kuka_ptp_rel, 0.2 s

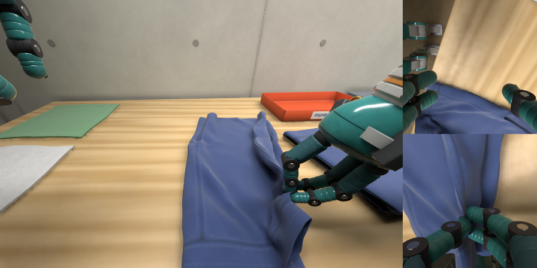R joints 16 73 -26 144 -116 72 8, 287 -217 71, 21 32 -92, -53 -76 -38, 0, tips 0 -5 145, 12 4 147, -12 4 147. L joints 117 53 -93 113 112 -75 -98, 375 76 242, 0 0 -100, 100 5 0, 69, tips 0 44 146, 12 -43 147, -12 -42 146. Torso joints 486. Base. Head -20 32. Camera 192 -31 264, 80 -29 -53, -34 -94 0

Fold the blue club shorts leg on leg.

R: PTP_REL {A1 -8.17, A2 1.42, A3 3.70, A4 -0.49, A5 -1.61, A6 -8.08, A7 -3.98}
R: GRIP(0.4)
L: PTP_REL {A1 -0.05, A2 -0.02, A3 -0.02, A4 -0.08, A5 0.00, A6 0.00, A7 -0.08}
L: GRIP(69.8)
